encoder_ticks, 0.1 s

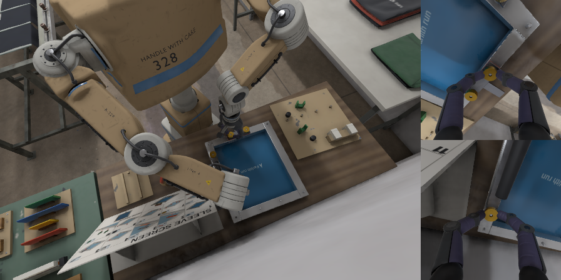R joints 74 2 -82 35 -81 -15 39, 474 -165 60, -1 0 -100, 15 99 0, 18, tips 0 -17 145, 0 17 146. L joints 91 -13 -123 93 -57 -2 -148, 284 27 54, 0 1 -100, -96 -28 -1, 18, tips 0 16 145, 0 -18 146. Torso joints 630. Base. Camera 541 -252 836, -35 23 -91, 67 74 -7
2888,2072,1116,2446,1131,1875,2492,18,0,-17,145,0,17,146,3082,1898,644,3111,1401,2030,369,18,0,16,145,0,-18,146,630,0,0,2048

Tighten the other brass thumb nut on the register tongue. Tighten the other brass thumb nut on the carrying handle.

2878,2092,1130,2502,1119,1855,2528,3,0,14,126,0,-28,116,3081,1901,645,3131,1399,2020,381,3,0,-16,126,0,26,117,630,0,0,2048
